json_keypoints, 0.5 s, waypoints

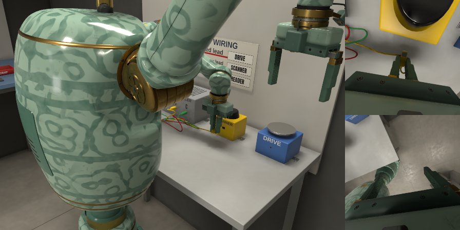R 308 -362 391, 0 0 -100, 0 -100 0, 110. L 483 50 61, -1 1 -100, 19 -98 -2, 14. Base. Camera -224 -687 584, 51 75 -42, 83 -56 1
{"right": {"points": [307.7, -361.8, 510.9, 307.5, -296.6, 391.0, 307.8, -426.6, 390.9]}, "left": {"points": [484.1, 48.3, 181.1, 485.9, 33.4, 60.9, 479.5, 66.6, 61.4]}, "base": [0.0, 0.0, 0.000]}

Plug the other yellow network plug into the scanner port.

{"right": {"points": [307.5, -361.5, 511.1, 307.3, -296.4, 391.2, 307.6, -426.4, 391.0]}, "left": {"points": [506.5, 56.1, 171.8, 508.2, 45.9, 51.8, 504.7, 65.6, 51.8]}}
